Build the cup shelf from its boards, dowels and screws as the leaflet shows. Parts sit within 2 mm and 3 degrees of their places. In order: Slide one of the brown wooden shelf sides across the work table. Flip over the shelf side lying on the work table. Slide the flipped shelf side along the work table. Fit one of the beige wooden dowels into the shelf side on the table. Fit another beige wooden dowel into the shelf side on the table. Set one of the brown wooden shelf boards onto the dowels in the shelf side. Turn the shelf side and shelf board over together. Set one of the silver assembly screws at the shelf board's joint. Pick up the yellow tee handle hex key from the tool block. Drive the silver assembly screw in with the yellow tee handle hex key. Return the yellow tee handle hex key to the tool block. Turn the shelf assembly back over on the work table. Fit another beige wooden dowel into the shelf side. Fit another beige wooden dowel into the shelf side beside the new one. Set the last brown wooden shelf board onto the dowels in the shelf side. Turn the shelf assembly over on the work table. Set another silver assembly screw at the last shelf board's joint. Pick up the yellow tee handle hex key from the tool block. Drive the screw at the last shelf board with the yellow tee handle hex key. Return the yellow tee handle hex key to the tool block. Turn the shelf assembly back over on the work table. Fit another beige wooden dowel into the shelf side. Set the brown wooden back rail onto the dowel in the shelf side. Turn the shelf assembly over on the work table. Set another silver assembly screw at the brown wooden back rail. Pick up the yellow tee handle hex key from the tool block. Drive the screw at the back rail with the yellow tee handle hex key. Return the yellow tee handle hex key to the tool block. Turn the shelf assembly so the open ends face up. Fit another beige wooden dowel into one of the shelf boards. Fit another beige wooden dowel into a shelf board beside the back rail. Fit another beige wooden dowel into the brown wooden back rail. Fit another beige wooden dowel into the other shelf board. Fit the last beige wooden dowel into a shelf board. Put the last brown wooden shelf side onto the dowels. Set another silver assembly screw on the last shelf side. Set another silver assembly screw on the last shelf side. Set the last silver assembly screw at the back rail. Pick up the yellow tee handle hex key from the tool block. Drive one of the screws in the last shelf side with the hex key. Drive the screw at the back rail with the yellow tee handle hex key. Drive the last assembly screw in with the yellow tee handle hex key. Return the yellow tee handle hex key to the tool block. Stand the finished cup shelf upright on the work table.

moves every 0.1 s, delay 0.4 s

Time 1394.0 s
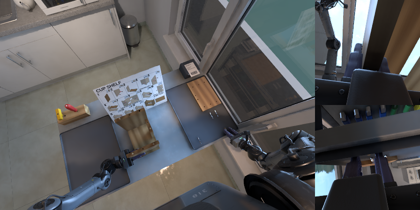C570 R623737290469564570409500459026e629622257 L482708254591498541459500591021e409633200

R499500500500500500494
hold
hold
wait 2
R500500500500500500494
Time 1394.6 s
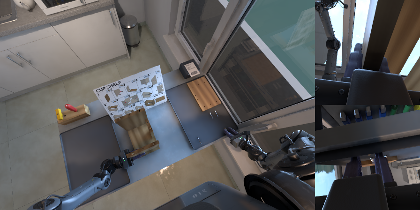C570 R623737290469564570409500459026e629622257 L482708254591498541459500591021e409632200

hold
R500500500500500500495
hold
R500500500500500500497
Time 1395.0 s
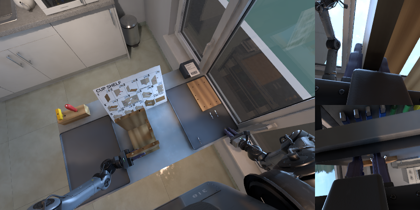C570 R623737290469564570409500459020e629622257 L482708254591498541459500591021e409632200

hold
hold
hold
hold
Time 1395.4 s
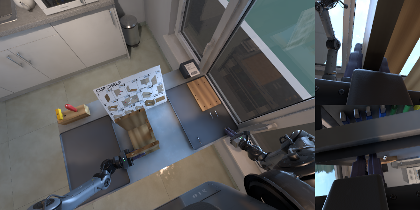C570 R623737290469564570409500459008e629622257 L482708254591498541459500591021e409632200

R500495500
R499490501
R497484504
R492481507500501502500
R483485513498502505500
R472492519497503508500
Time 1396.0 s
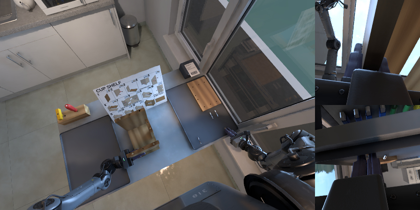C570 R623736290469564570409500459006e630621258 L482708254591498541459500591021e409633200

R464496525497505511500
R460499526496506512500
R459498525495505511500
R460497524495505511500
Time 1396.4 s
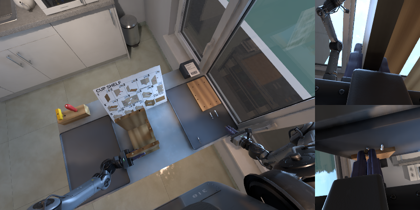C570 R619729293468564570408497461006e634614264 L482708254591498541459500591021e409632200

R459495523495505511500e494497515
R457493522495504512500
R457489523495503512500
R458486522494502511500
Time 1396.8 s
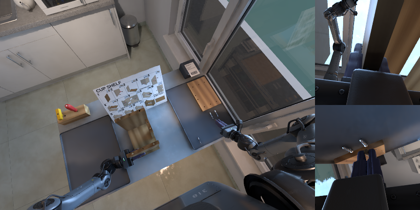C570 R602728304463563568407479469006e632612270 L482708254591498541459500591021e409632200

R458486521494502511500
R457486520494502512500
R458485517494502511500
R460482516494501510500e495494513
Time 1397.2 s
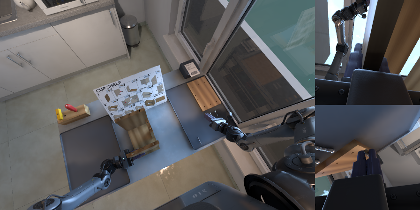C570 R583725314456561566411460478006e630610276 L482708254591498541459500591021e409632200

R460480515494500510500
R458478515494500510500
R458478513493500510500
R458476512493500511500
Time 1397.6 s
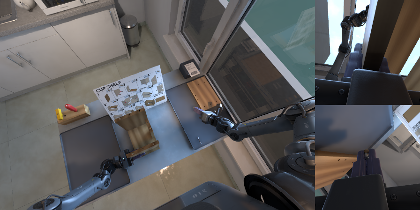C570 R564718323448559562419444485006e628608281 L482708254591498541459500591021e409632200

R461475509493499510500
R463474506493498509500
R463472506493498509500
R461471505492497509500
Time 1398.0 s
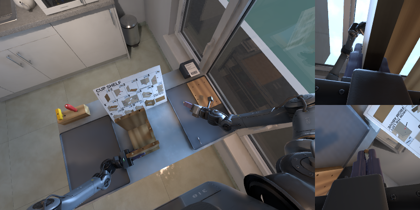C570 R545709329440556557428431492006e626606286 L482708254591498541459500591021e409632200

R461469502492497508500e493491512
R462468499491497508500
R462467497491496508500
R465468495491495507500
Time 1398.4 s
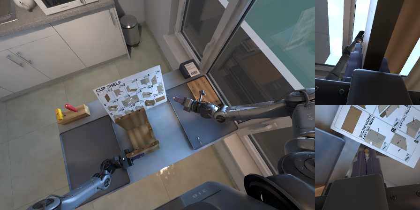C570 R528697333431552550439421499006e624603290 L482708254591498541459500591021e409632200

R479480497494497504500
R494494499
L500499500
hold
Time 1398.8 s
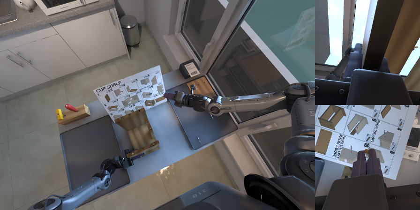C570 R510683332422549539450414507006e622600294 L482709254591498541459500591021e410633200

hold
R487487496496498502500
R473474492492496504500
R467468489489495505500
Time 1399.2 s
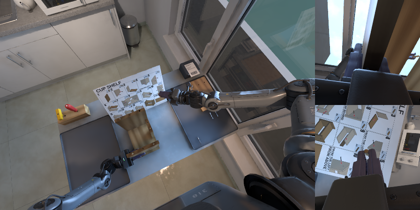C570 R505678331420548535452413511006e621599296 L482709254591498541459500591021e409633200

R468467485487494504500
R471466482487494502500e490489514
R474467480486494501500
R479473480486494499500
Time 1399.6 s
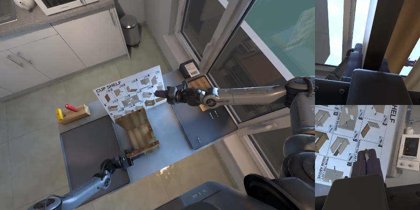C570 R497671329416547528455412516006e620598297 L482709254591498541459500591021e409633200

R483478481486495498500
R486481482486496496500
R489483482485496494500
R492486485485498493500
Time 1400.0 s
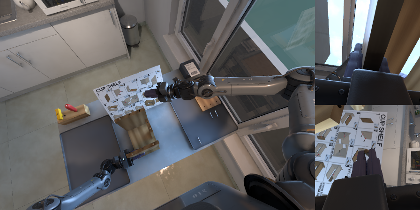C570 R485656320413549510456416531006e615593303 L482708254591498541459500591021e409632200

R495490486486499492500
R498494488487500491500
R499496490488501491500
R500498492488502491500
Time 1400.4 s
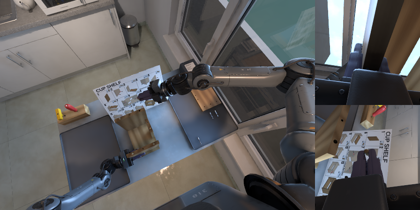C570 R480647312417555494448428545006e610590307 L482708254591498541459500591021e409632200

R500499493488502490500e486491509
R501500494488503489500
R502501495488504489500
R503503495488505490500
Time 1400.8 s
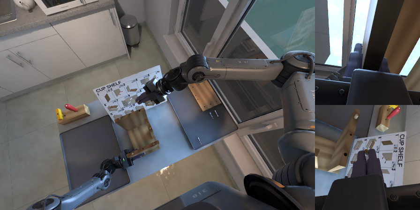C570 R479645307425564483440446559006e605587311 L482708254591498541459500591021e409632200

R503503496489505490500
R503503497489506490500
R502504497489506490500
R502508496490505490500
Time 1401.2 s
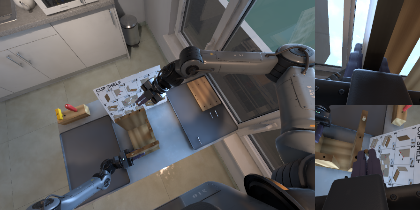C570 R480645305435571474437468571006e599584314 L482708254591498541459500591021e409632200

R501511497492505492500
R499516498495503495500
R497519498498501498500
R496516498
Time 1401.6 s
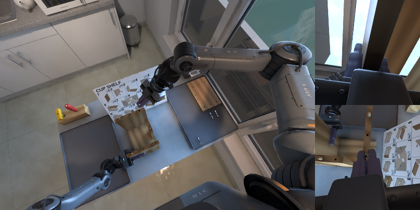C570 R481647303444576467440490580006e594583316 L482708254591498541459500591021e409632200

R498512499
R499508500
R499505500
hold
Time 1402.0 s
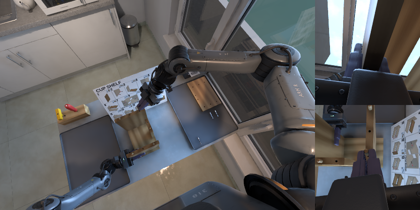C570 R480654302447577464443500582006e590586317 L482708254591498541459500591021e409632200

hold
hold
R501500501
hold
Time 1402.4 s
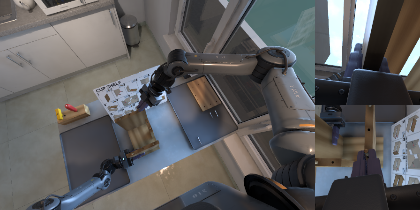C570 R480657302447577464443499582006e588588316 L482708254591498541459500591021e409632200

R501500501
R501500501501500501500
hold
hold
R500501500
